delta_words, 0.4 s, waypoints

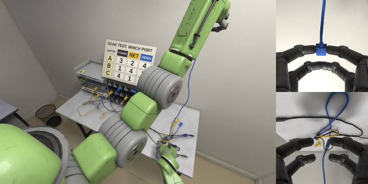R 186 762 342, 24 73 64, -94 0 34, 27, tips 18 -22 130, 18 21 130, -18 20 130, -18 -21 130. L 300 127 567, 41 61 68, -86 0 51, 15, tips 19 14 130, 18 -17 130, -18 -5 132, -18 5 131. Base. Head 25 41. Camera 1655, 0 66 75, 100 0 0

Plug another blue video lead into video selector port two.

R left 4 down 4 tipaway 5 tipright 1 open 3t500499500i500502500m500502500r500498500 L left 30 near 60 tipnear 1 ccw 4 close 15t499488492i505519489m500521484r500480485 B500500500 E499500
